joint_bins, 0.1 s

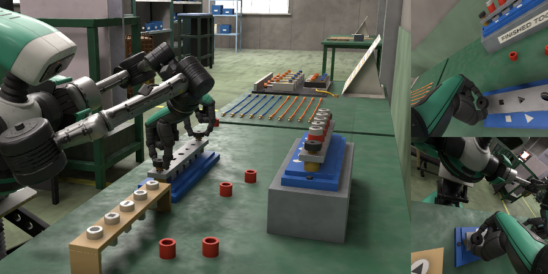R joints 119 21 -73 66 128 -112 -83, 537 -55 81, -1 0 -100, -81 59 0, 15, tips 16 25 125, 15 67 126, 6 44 74, -10 40 66, -22 39 59. L joints 143 59 -96 119 79 -92 76, 548 208 83, 0 -1 -100, -94 -33 1, 16, tips 14 -24 124, 16 -66 125, 6 -44 74, -10 -40 66, -22 -39 60. Torso joints 79. Base. Camera 913 -1015 410, -26 93 -26, 96 28 0

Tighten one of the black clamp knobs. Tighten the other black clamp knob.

129 139 125 141 130 147 148 0 128 131 127 128 125 127 128 128 127 128 128 127 128 128 126 125 135 130 129 131 141 102 0 129 121 126 129 135 125 128 128 128 128 129 127 128 128 128 129 128 128 128
